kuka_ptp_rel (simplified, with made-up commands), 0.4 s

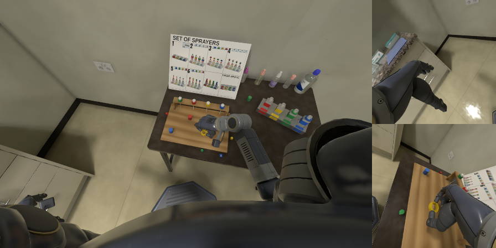R joints -53 -17 52 102 38 -63 -43, 385 -169 59, 0 1 -100, 75 66 1, 13, tips 18 26 107, 17 65 109, 6 44 63, -10 41 57, -21 41 51. L joints 49 -22 32 130 32 -79 -32, 179 430 164, 0 0 -100, -77 -64 0, 96, tips 15 12 123, 21 -106 124, 4 -106 125, -13 -107 122, -28 -104 102. Torso joints 650. Base. Camera 94 -14 743, 46 -10 -88, -21 -98 0

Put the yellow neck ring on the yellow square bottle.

R: PTP_REL {A1 2.08, A2 1.73, A3 15.30, A4 -1.13, A5 2.18, A6 -4.57, A7 -2.62}
R: GRIP(0.0)
R: SET_index({index_x 0.5, index_y 0.0, index_z -1.1})
R: SET_little({little_x -0.6, little_y 1.2, little_z -0.7})
L: PTP_REL {A1 0.00, A2 -0.07, A3 -0.07, A4 -0.10, A5 -0.01, A6 0.17, A7 -0.02}
